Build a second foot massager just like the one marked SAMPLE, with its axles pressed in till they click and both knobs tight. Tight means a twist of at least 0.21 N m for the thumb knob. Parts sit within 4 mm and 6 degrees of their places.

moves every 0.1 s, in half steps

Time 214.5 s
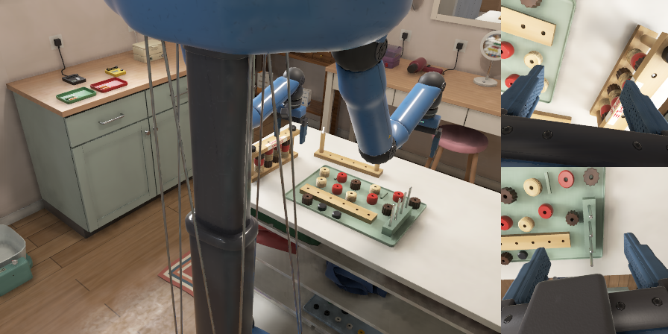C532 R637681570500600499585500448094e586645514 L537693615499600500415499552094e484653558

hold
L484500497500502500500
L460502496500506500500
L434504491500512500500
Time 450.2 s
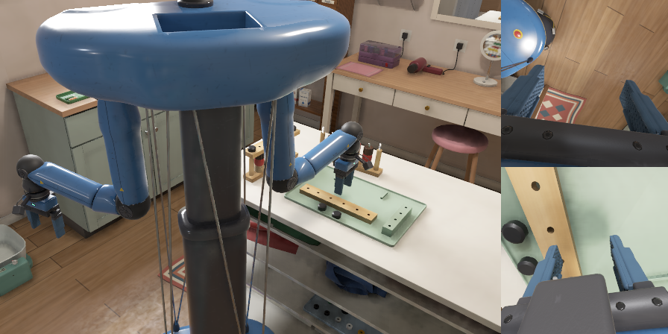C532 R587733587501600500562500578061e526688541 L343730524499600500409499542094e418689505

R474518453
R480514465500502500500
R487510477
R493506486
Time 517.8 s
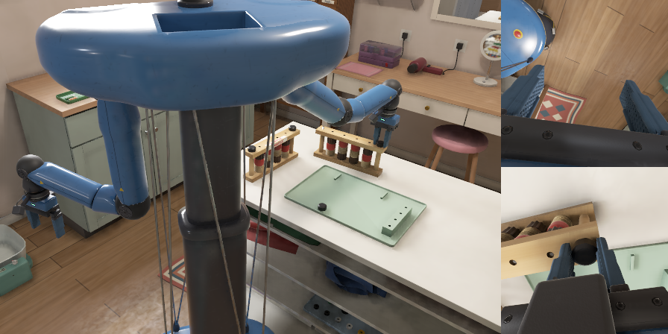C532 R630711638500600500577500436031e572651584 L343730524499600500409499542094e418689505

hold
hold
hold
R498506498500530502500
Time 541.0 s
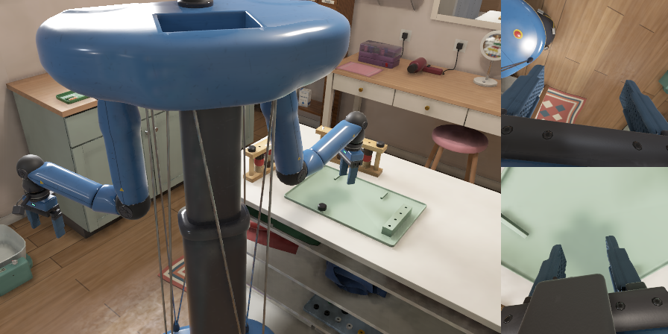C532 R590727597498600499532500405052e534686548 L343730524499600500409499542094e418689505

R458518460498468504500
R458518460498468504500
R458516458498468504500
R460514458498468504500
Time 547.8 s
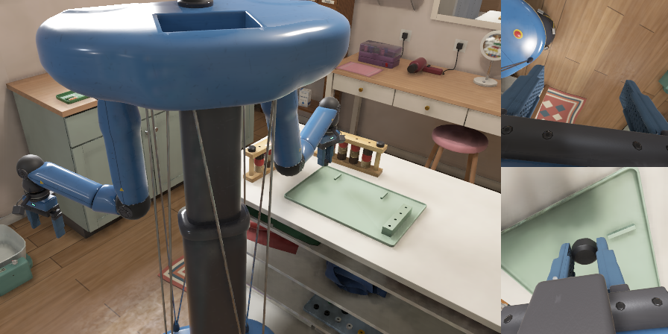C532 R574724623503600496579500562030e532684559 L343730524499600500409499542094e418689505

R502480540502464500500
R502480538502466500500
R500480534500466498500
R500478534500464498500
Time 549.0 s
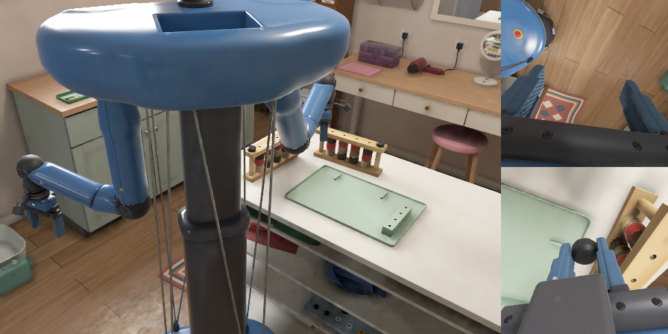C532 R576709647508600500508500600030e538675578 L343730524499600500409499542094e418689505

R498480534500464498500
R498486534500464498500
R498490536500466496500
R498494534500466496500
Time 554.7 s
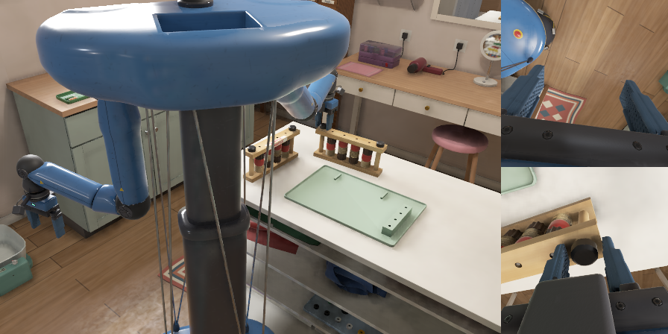C532 R579711675503600503426500567043e546654600 L343730524499600500409499542094e418689505

R498498500496496506500
R498498500498498504500
R500500498
hold
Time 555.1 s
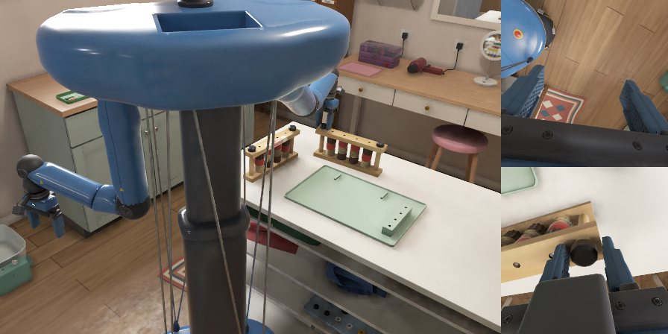C532 R579711675501600501424500565043e547652601 L343730524499600500409499542094e418689505

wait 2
R500498500500500500460
R500498500500500500460
R500500500500500500460
R500500500
hold
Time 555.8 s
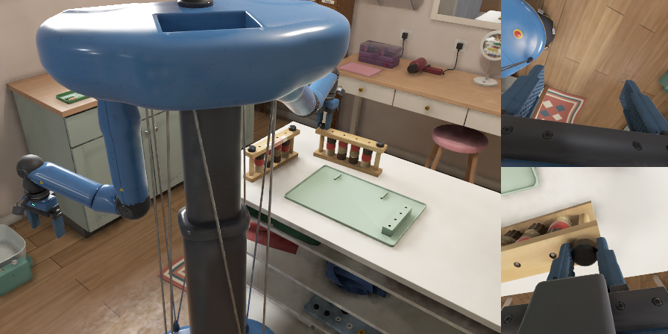C532 R579711675500600501424500565030e547652601 L343730524499600500409499542094e418689505

R500498500500500500469
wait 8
R500500500
R500504500
R500506500500510500500
R500506500500528500500
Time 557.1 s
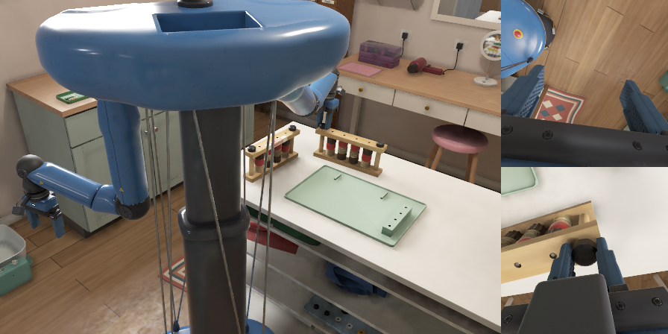C532 R579711675501600501426500567030e547652601 L342730523499600500409499542094e418689505

R500506500500552500500
R500506500500576500500
R500504500500590500500
R500504500500594500500
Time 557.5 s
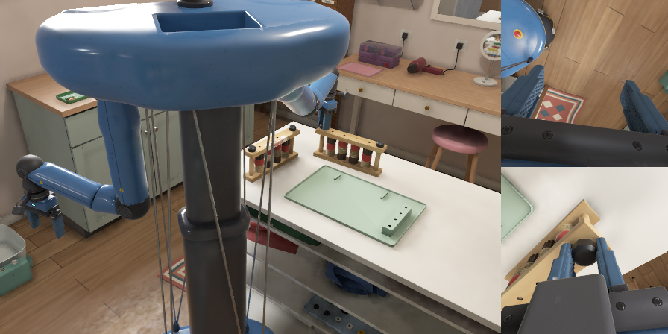C532 R579711675501600501470500595030e547652601 L342730523499600500409499542094e418689505

R500504500500594500500
R500504500500594500500
R500504500500594500500
R500504500500594500500
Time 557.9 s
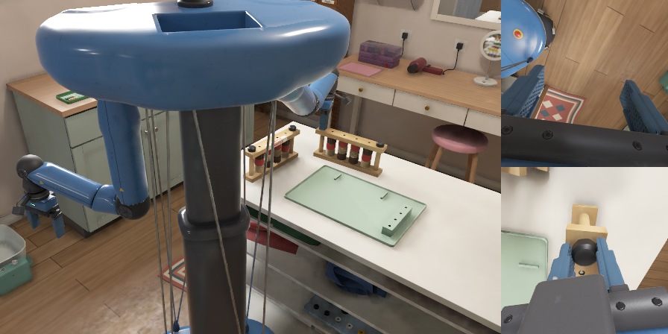C532 R579711674501600500539500592030e547652601 L343730524499600500409499542094e418689505

R500504500500594500500
R500504500500594500500
R500504500500594500500
R500504500500592500500
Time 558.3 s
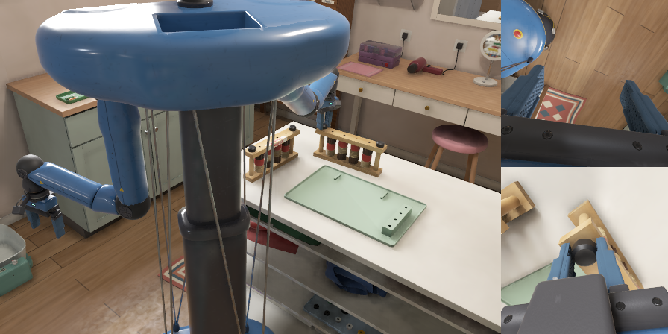C532 R579711674501600499590500544030e547652601 L343730524499600500409499542094e418689505

R500504500500592500500
R500504500500594500500
R500504500500594500500
R500504500500594500500
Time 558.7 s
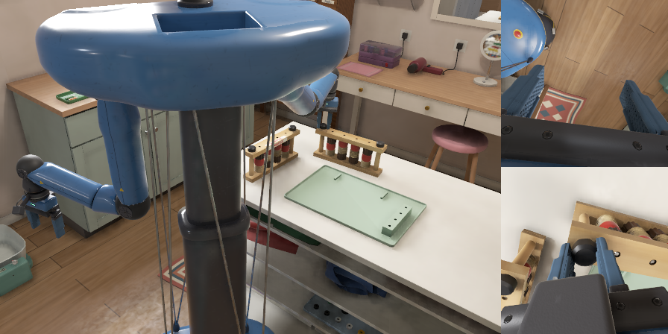C532 R578711674500600499597500475030e547652601 L343730524499600500409499542094e418689505

R500504500500594500500
R500504498500594500500
R500504498500594500500
R500504498500594500500
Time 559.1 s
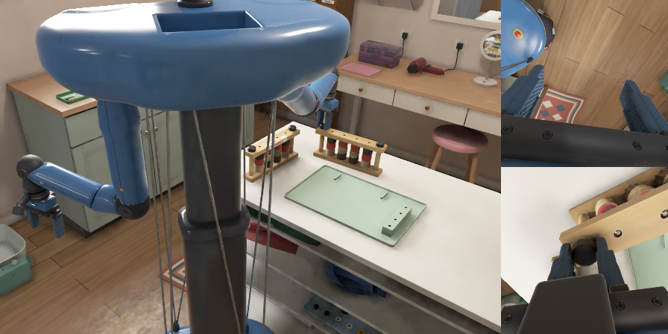C532 R578711674499600499557500418030e547652601 L343730524499600500409499542094e418689505

R500504498500594500500
R500504498500594500500
R500504498500594500500
R500504498500594500500
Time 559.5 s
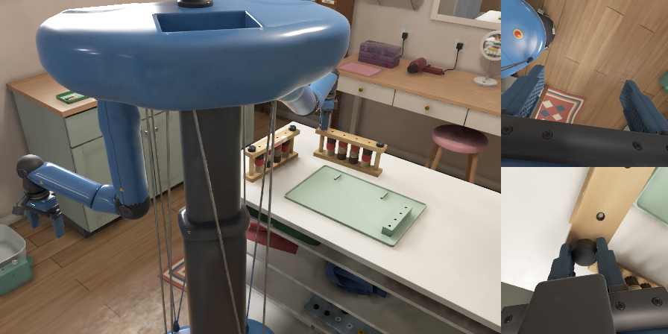C532 R578711675499600500490500401030e547652601 L343730524499600500409499542094e418689505

R500504500500592500500
R502504500500592500500
R502504500500594500500
R502504500500594500500
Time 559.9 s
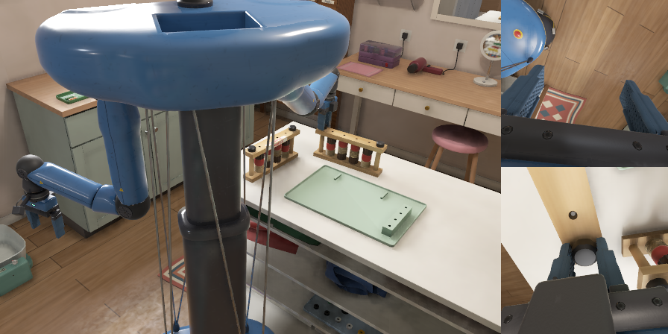C532 R578711675499600500428500431030e547651602 L342730523499600500409499542094e418689505

R500504500500594498500
R500504500500594498500
R500504500500584500500
R500504500500564500500
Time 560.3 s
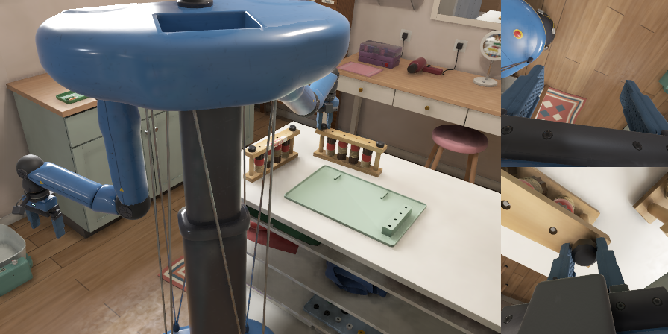C532 R579711675500600501400500492030e547652601 L343730524499600500409499542094e418689505

R502504500500540500500
R502504500500518500500
hold
hold
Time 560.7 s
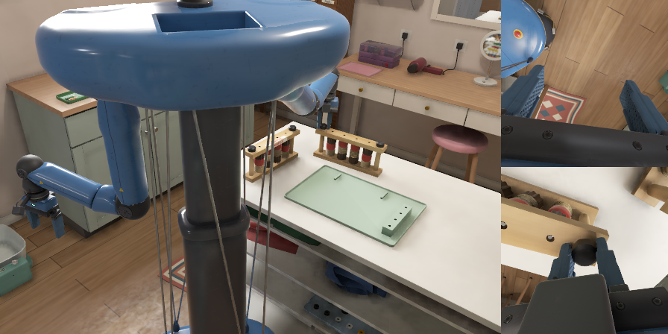C532 R579711675500600501400500510030e547652601 L342730523499600500409499542094e418689505

R500502500500500500515
R500500500500500500514
hold
hold
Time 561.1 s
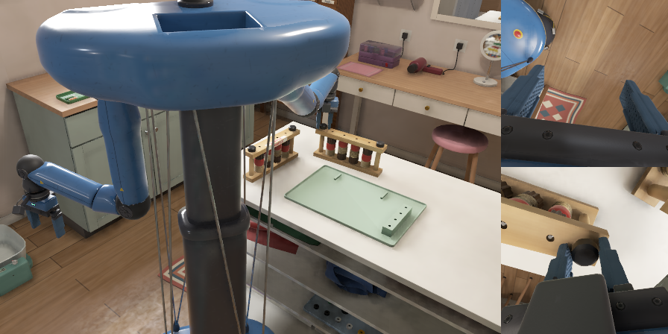C532 R579711675500600501400500510042e547652601 L343730524499600500409499542094e418689505

hold
R500498500500498498500
R502498500500480500500
R502498498500456500500
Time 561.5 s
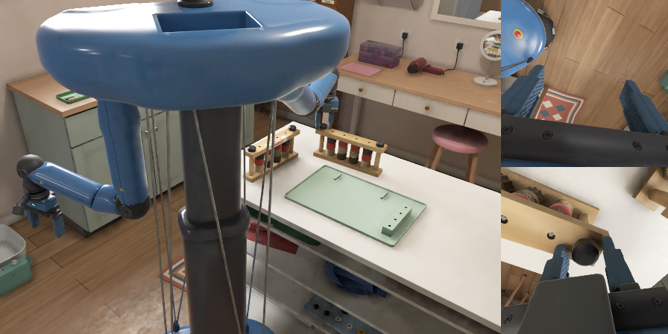C532 R579711675500600501400500499044e547652601 L343730524499600500409499542094e418689505

R500498500500432500500
R498500500500412500500
R500500500500404500500
R500500500500402500500
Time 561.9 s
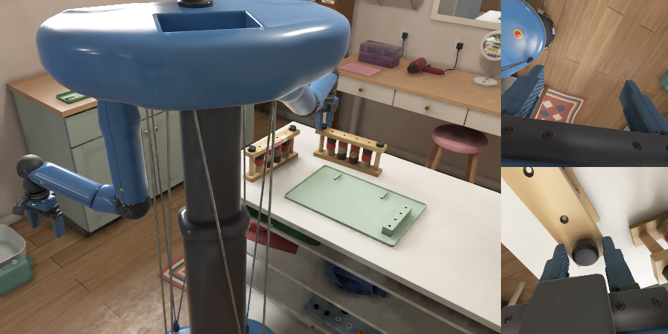C532 R578711675500600501422500437044e547652601 L343730524499600500409499542094e418689505

R500498500500400500500
R500500498500400500500
R500502498500402500500
R500500500500402500500
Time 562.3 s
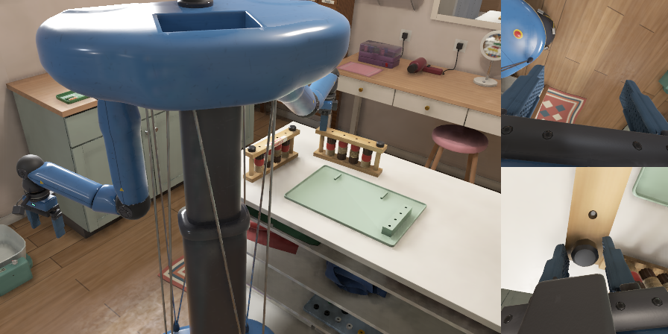C532 R578711675499600500487500401044e547652601 L343730524499600500409499542094e418689505

R500498500500402500500
R500500500500402500500
R498500498500402500500
R498498498500402500500
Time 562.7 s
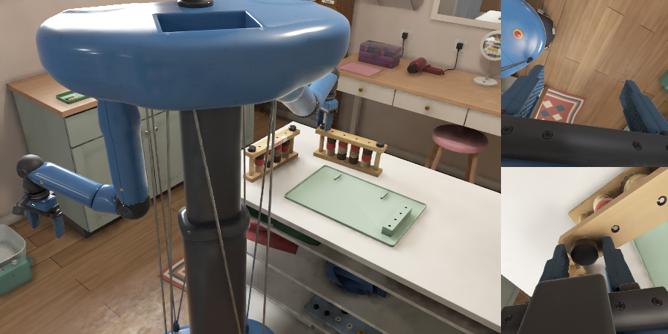C532 R578711674499600500559500419044e547653601 L343730524499600500409499542094e418689505

R500498500498400500500
R500500502498400500500
R500500502500402500500
R500500500500402500500
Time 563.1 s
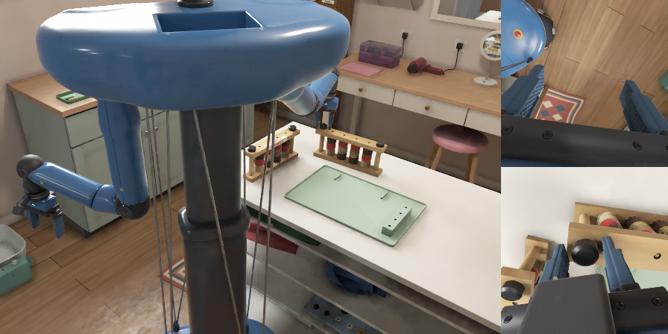C532 R579711674500600499598500482044e547652601 L343730524499600500409499542094e418689505

R500498500500402500500
R500498500500402500500
R500498500500402500500
R500500498500402500500
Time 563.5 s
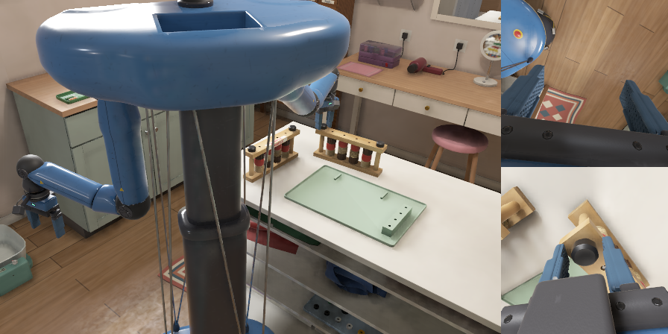C532 R579711674501600499584500554044e547652601 L343730524499600500409499542094e418689505

R500500500500400500500
R500500500500400500500
R500498500500402500500
R500498500500402500500
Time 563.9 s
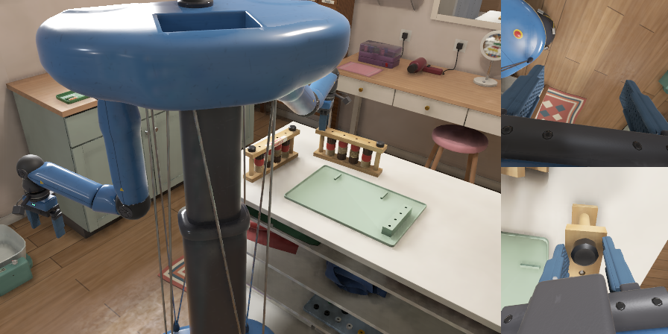C532 R579711674501600499524500597044e547652601 L343730524499600500409499542094e418689505

R502500500500402500500
R502500500500402500500
R502500500500402500500
R500500500500404500500
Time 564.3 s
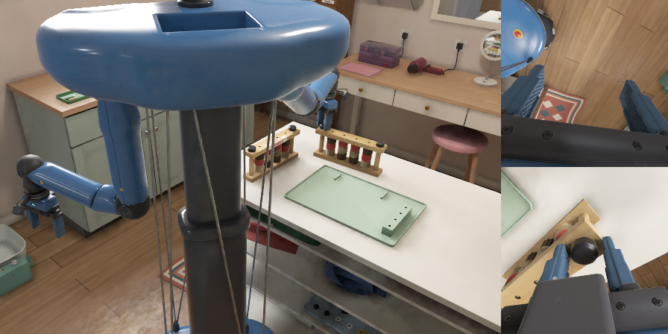C532 R580711675501600500451500587044e547651602 L343730524499600500409499542094e418689505

R500500498500422500500
R500498498500444500500
R500498498500470500500
hold
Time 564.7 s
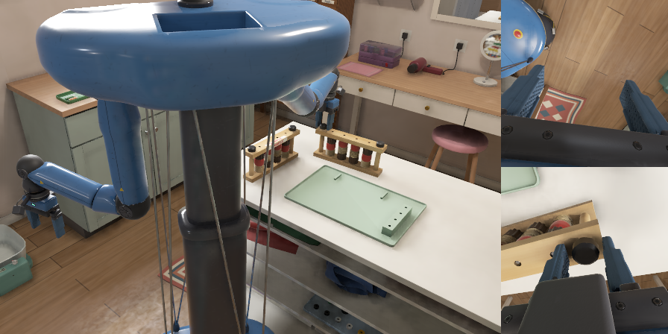C532 R579711675501600500424500564044e547652601 L343730524499600500409499542094e418689505

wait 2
R500500500500500500460
R500500500500500500460
R500500500500500500460
hold
R500498500500500500460
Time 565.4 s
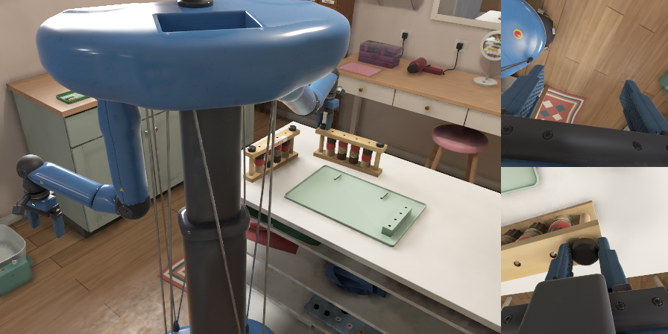C532 R579711675501600500424500564031e547652601 L343730524499600500409499542094e418689505

hold
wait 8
R500500498
R500502498
R500504498500512500500
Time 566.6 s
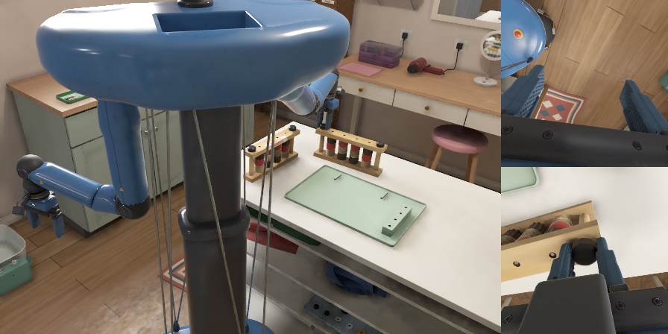C532 R579711675501600501424500565030e547652601 L343730524499600500409499542094e418689505

R500504500500530500500
R500504500500552500500
R500504500500576500500
R500504500500590500500
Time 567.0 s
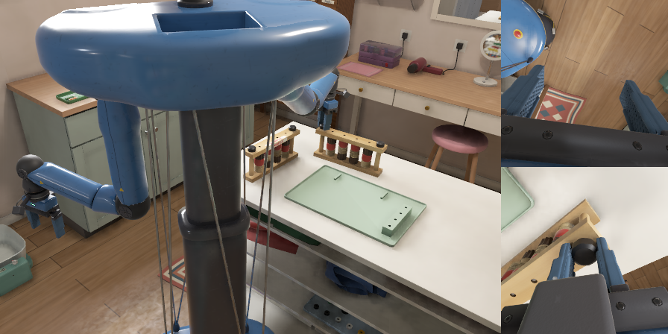C532 R580711675501600500461500592030e547651602 L343730524499600500409499542094e418689505

R500504500500594500500
R498504500500594500500
R498504500500594500500
R498504500500594500500
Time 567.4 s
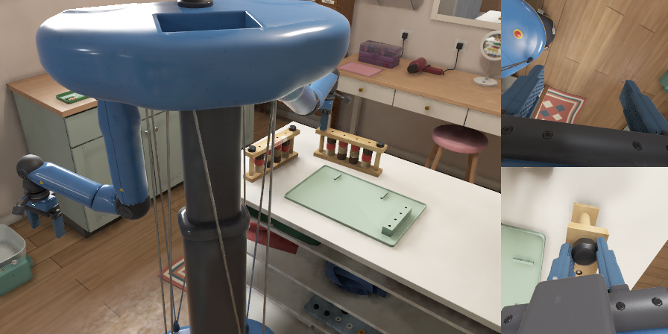C532 R580711674501600499531501595030e547651602 L343730524499600500409499542094e418689505

R498504500500594500500
R498504500500594500500
R498504500500594500500
R498504502500594500500
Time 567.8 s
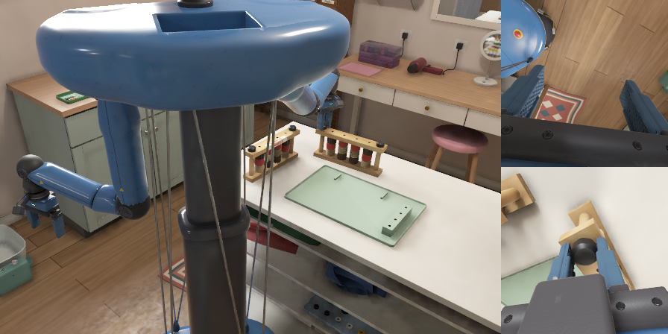C532 R579711674500600499585501552030e547652601 L343730524499600500409499542094e418689505

R498504502500592500500
R498504502500592498500
R500504502500594498500
R500504502500594500500
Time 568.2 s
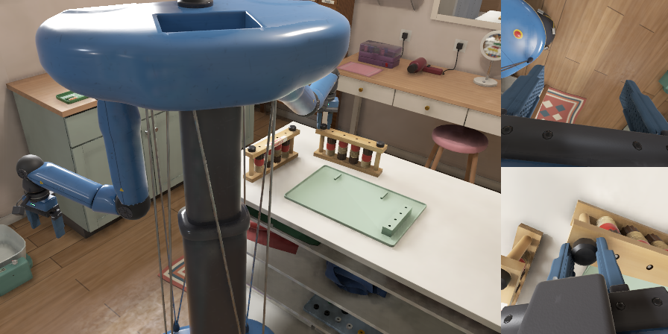C532 R579711674500600499599500484030e547652601 L343730523499600500409499542094e418689505

R500504502500594500500
R500504502500594500500
R500504502500594500500
R500504502500594500500
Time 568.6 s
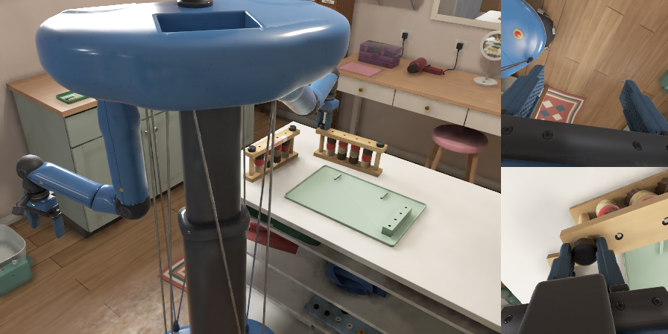C532 R578711674499600499564500424030e547652601 L342730523499600500409499542094e418689505

R500504502500594500500
R500504500500594500500
R500504500500594500500
R502504500500594500500
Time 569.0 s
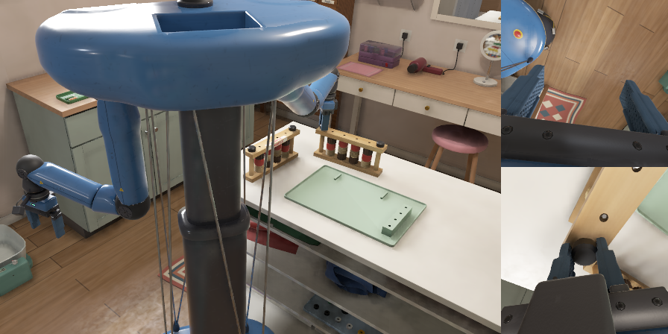C532 R578711675499600500499500400030e547652601 L342730524499600500409499542094e418689505

R502504500500594500500
R502504500500594500500
R500502500500594500500
R500502500500594500500
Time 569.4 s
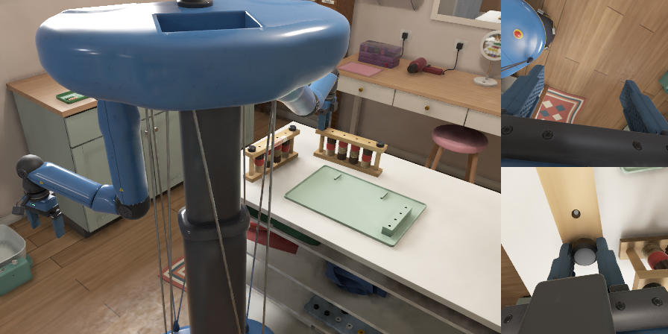C532 R578711675499600501434500425030e547652601 L342730524499600500409499542094e418689505

R500504498500592500500
R502504498500592500500
R502502500500594500500
R502502498500582500500
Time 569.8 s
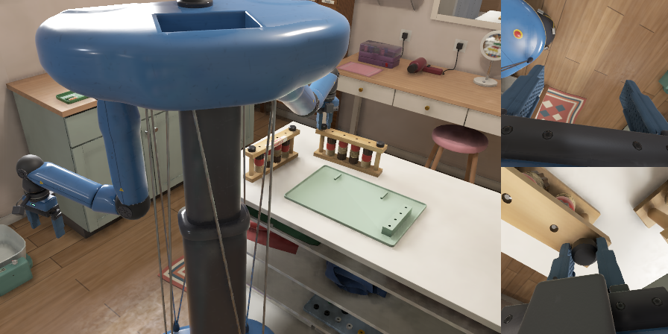C532 R579711675500600501401500485030e547652601 L342730524499600500409499542094e418689505

R502502498500562500500
R502502498500540500500
R500502498500518500500
hold
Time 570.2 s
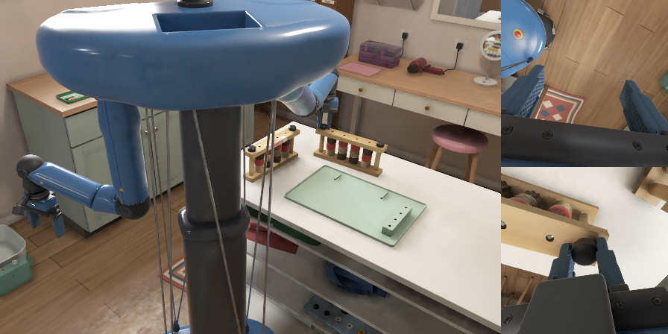C532 R579711675501600501401500510030e547652601 L343730524499600500409499542094e418689505

hold
R502500498500500500515
R502500498500500500514
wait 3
R500498500500496502500
